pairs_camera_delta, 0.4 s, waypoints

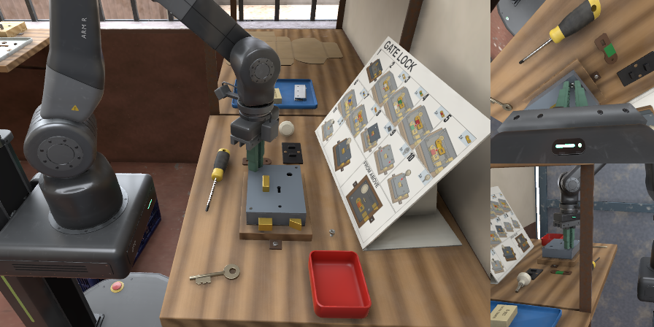R 23 0 777, 2 80 60, 57 -50 65, 9. Camera 537, -1 -80 -60

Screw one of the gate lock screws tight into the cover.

position x=+0 y=-1 z=+0 rotation rx=+0.9 ry=+43.8 rz=+33.2 grip=-9
